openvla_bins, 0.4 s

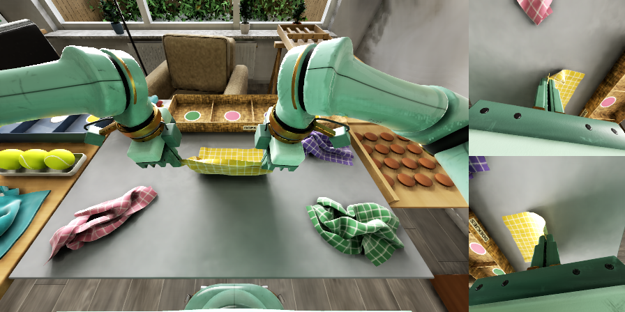R 75 16 366, -10 51 85, -1 86 -51, 2. L -143 12 382, 10 51 85, -1 -86 51, 2. Base. Head 0 52. Camera 1204, 0 -62 -78

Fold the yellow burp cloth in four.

128 160 125 107 126 126 0 128 158 125 108 129 129 0 128 128 128 128 128
